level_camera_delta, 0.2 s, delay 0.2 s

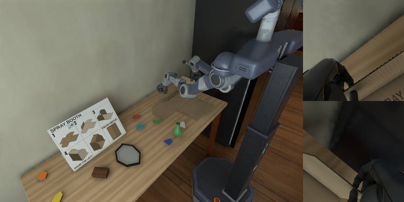R 314 788 1328, -21 97 -13, 59 23 77, 0, tips 19 39 103, 19 56 104, 6 44 67, -10 41 60, -22 40 54. L 52 879 1298, 9 99 -6, 71 -11 -70, 0, tips 18 -36 104, 20 -51 105, 6 -46 60, -10 -43 56, -22 -42 51. Base. Camera 946, -4 59 81, 100 7 0

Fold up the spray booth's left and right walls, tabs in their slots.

R496514499500500500500t501508497i501491498m500501499r500501499l501501499 L505522492497499499500t503483492i503513493m500501503r500500500l500500500 B500500500
